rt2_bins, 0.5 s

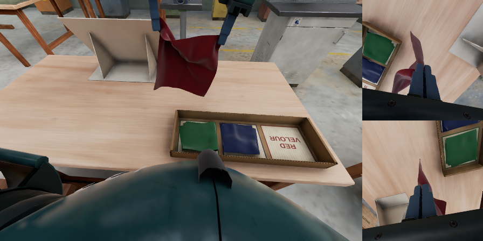R 550 -29 273, -2 19 -98, -100 -8 0, 2. L 529 160 305, 1 0 -100, 92 39 1, 2. Base. Head 10 52. Camera 103 13 441, 61 11 -79, 17 -98 0

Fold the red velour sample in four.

0 129 115 141 97 125 128 248 130 130 120 128 128 77 248 128 128 128 128 128
